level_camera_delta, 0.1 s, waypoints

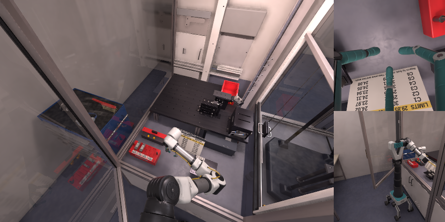R 51 1122 508, 0 100 0, -34 0 94, 43, tips 0 -28 199, 24 14 200, -24 14 199. Base. Head -80 49. Camera 1293, 0 76 65, 100 0 0

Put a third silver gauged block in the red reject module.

R583502475500528499499t500499500i499500499m500500500 B500499500 E501500
